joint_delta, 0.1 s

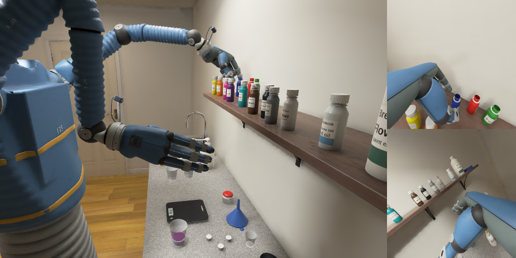R joints 140 -1 7 144 17 80 69, 650 -243 515, 81 43 -41, 50 -86 9, 154, tips 26 -17 196, 37 167 199, 7 168 200, -22 168 194. L joints 132 21 42 67 102 42 -81, 982 220 717, 40 -45 -80, -74 -68 1, 42, tips 27 -28 198, 27 -122 200, 11 -70 120, -18 -64 107. Torso joints 605. Camera 553 -909 781, 16 94 -29, 99 -17 0

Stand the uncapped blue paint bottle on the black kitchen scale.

R500500500502499502501500 L478484497483490485516499t500500500i500500500m500500500r500500500
